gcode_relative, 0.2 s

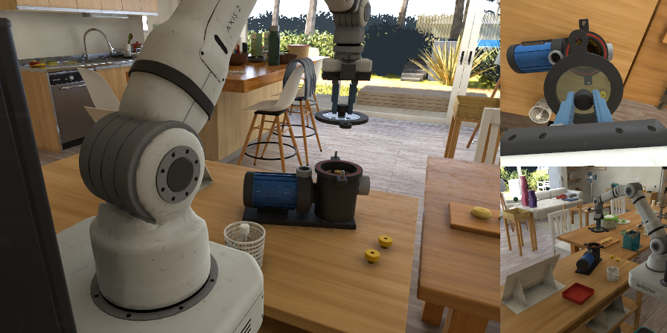R 667 -87 336, 0 0 -100, 36 -93 0, 27. Base. Camera -240 -296 528, 83 43 -36, 46 -89 1

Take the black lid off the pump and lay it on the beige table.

G91 G1 X-48.9 Y-4.6 Z9.0 A0.0 B0.0 C0.0 S1.0
